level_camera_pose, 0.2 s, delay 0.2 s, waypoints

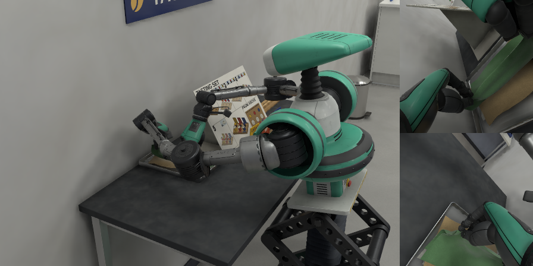R -34 782 1485, -1 98 18, -51 15 -85, 0, tips 13 42 124, 24 49 125, 2 49 125, -10 43 56, -22 42 51. L -190 783 1580, -21 94 29, -52 14 -84, 0, tips 15 -39 125, 23 -49 125, 8 -50 126, -10 -42 56, -22 -42 51. Base. Camera 1676, -1 42 91, 100 3 0
R491695621499598518449515415000t500500500i500500500m500500500r500500500l500500500 L453696645479594529448514416000t500500500i500500500m500500500r500500500l500500500 B500500500

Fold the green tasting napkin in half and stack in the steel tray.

R489700617503597524450522416000t504523490i497489495m503490494l501499501 L451701641481593531448518416000t502474489i497512495m496512493l501500500
